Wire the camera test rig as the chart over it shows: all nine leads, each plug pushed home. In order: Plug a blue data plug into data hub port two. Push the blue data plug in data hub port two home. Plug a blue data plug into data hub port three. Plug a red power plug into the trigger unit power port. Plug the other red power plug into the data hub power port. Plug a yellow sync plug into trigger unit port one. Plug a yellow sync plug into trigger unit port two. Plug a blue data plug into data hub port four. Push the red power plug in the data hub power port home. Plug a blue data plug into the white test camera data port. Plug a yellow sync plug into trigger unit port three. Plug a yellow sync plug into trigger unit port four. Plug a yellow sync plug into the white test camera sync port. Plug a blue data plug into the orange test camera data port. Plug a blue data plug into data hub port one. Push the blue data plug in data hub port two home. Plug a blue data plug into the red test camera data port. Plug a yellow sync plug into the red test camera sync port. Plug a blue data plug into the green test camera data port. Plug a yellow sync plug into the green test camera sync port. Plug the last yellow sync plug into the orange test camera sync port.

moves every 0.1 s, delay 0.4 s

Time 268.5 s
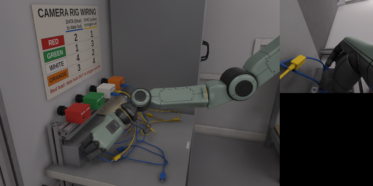C521 R456619405432572512472489405004t522539629i524570631m508554576r486552568e585563431

hold
hold
R498500502501499500500
R499499501501498499500
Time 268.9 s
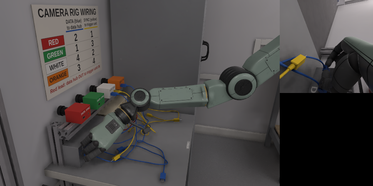C521 R456619405432572512472489405004t523540628i524570631m508554576r486552568e584562431

R498499501501498499500
R497499502501499500500
R496499502
R496499502501499500500
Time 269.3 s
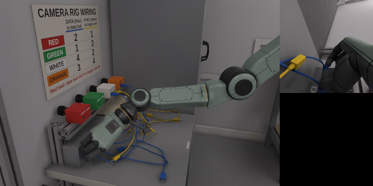C521 R456619405432572513472490405003t523540628i525571631m508554576r486552568e585562431

hold
hold
hold
R495500503499499500500t501517492i503483490m500499501r500499501
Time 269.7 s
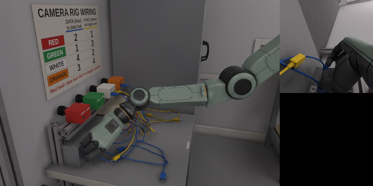C521 R456619405432573513473492404003t523540629i525571631m508554576r486552568e584561431

R493500504t502524486i504476484
R491500505500499500500t502525486i505476484
R489500505502499499500m500500499r500500499
R488500505503500499500t503525486
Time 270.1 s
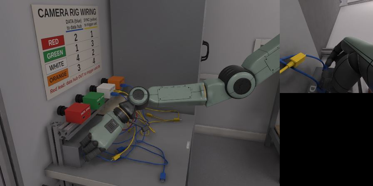C521 R456618406433573513473493404003t523540629i525570631m508554576r486552568e583561431

R489500505503500500500
hold
hold
R495500502500500500500t502520490i504481489
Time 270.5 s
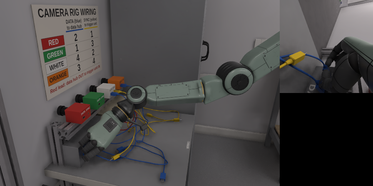C521 R454618406433573513475494403003t523540628i525571631m508554577r486551568e580557431

R498501500t500507497i501493497
R500501500t500499500i501500500
R501501500i500501500
Rt500498500i500501500
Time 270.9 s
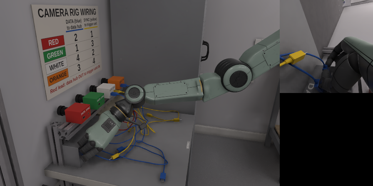C521 R454618406434573515475497403003t524540628i524571631m508554576r486551567e579555431

R500499500i500501500
R501496500t501496500i500503500
R503492500t501494501i499507499m500499504r500499503
R508488498500501500500t500495500i499506499m500498508r500497507
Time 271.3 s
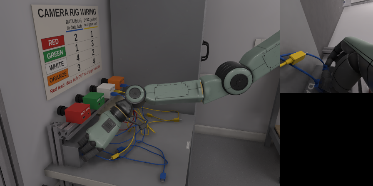C521 R454618406434573515475497403004t523539628i525572631m508554576r486551567e580557430

R514486497499502500500t499499501i499503500m500498509r500497508
R519486496495505499500t499502500m500500507r500498508
R521487496491510497500i500499500m500501506r500500505
R520490498487516496500r500500504
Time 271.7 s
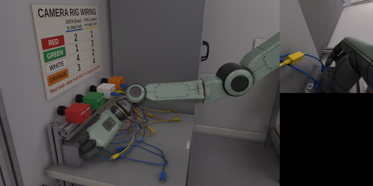C521 R455617406434573515475497403010t523535628i524575631m508553576r486551568e582559430

R518492500483520495500
R515494501482522494500m500500501
R511495502483522494500m500500501
R508496502485522494500
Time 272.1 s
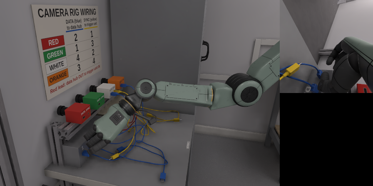C521 R463611405437576515466491406011t523535629i523578631m508552586r487548578e591569430

R505498503486522494500
R502499504487522494500
R502499504488523494500
R502499504489523494500
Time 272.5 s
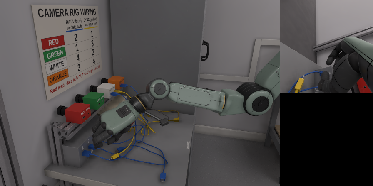C521 R470608405449585513437473427010t523535629i523578630m508552589r487548580e601576429

R503499503490523494500
R504499503491523493500
R505500503491524493500
R506501504491527492500
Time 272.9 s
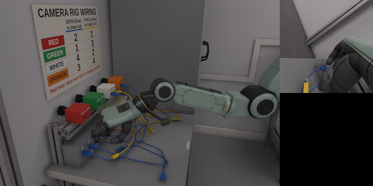C521 R472608407462592510414468460010t523535629i523578630m508552589r487548580e603578426

R507503503492529491500
R508506503494530490500
R508509503494530490500
R508510503495530489500
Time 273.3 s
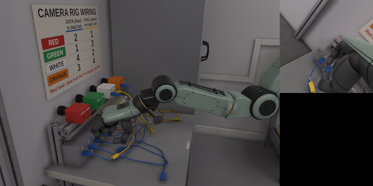C521 R474608408474596507403474498010t523535629i523578630m508552589r487548580e602577423

R508509503496526490500
R504504502498515494500
R502502500
hold
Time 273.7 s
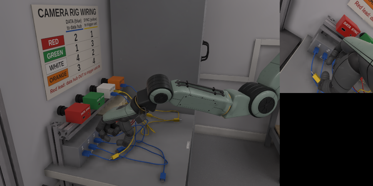C521 R478610410490599503411490544010t523535629i523578630m508552589r487548580e596572418

hold
R498508500500504501500
R495517500499508502500t500503499i501497499m500500499r500500499
R496519499498507501500t500501500i500499500m500500501r500501500
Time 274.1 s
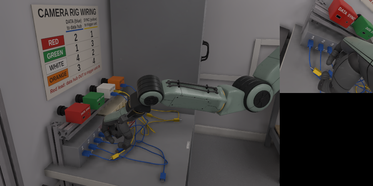C521 R481613410500600500424500565010t523535629i523578630m508552589r487548580e590566415

R497517499499505501500t500503499i500496499m500500499r500500499
R498516500499503501500t500507497i501493497m500500497r500500497
R500514500t500499500i500499500m500501500r500500501
R500512500500501501500i500502501m500500501
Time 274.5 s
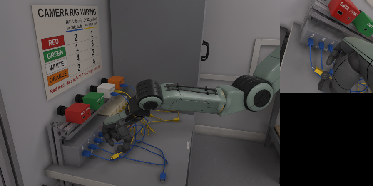C521 R480617410499600500428499569010t523536628i524577630m508552589r487548579e589564414

R500511500
R500506500500500500500m500500501
Ri499501501
Ri499501501
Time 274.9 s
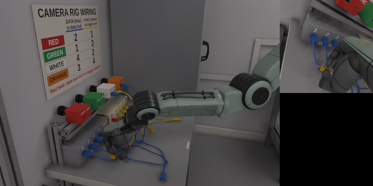C521 R479624410498600498432500573002t523541626i524572628m508552587r487548577e588563414

hold
hold
hold
R500506501
